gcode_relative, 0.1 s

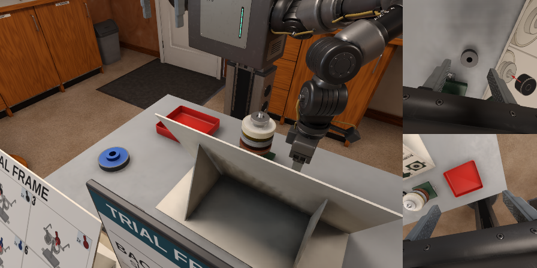R 455 42 370, 0 0 -100, 0 -100 0, 110. L 410 464 71, 0 0 -100, 99 16 0, 66. Camera 921 572 553, -59 -50 -63, -65 76 1

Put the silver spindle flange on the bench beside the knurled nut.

T2 G91 G1 X0.0 Y-0.1 Z16.9 A0.0 B-0.1 C-1.5 S65.6
